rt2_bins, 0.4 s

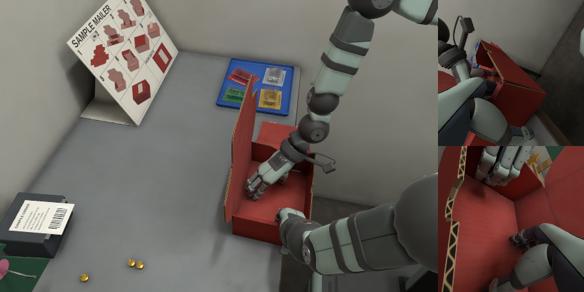R 483 -7 773, 8 -7 -99, 73 69 1, 76, tips 11 -5 105, 17 83 106, 3 84 105, -11 86 102. L 433 135 797, 21 -1 -98, 3 100 0, 49, tips 13 -10 105, 17 -72 105, 3 -71 105, -11 -70 102. Base. Camera 508 538 1504, 13 -67 -73, -98 -21 2

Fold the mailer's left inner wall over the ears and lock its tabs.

0 127 127 147 130 130 131 7 128 127 128 128 128 128 128 129 128 128 129 128 129 127 146 128 134 128 89 128 130 128 128 127 128 128 128 128 128 126 128 128 128 128
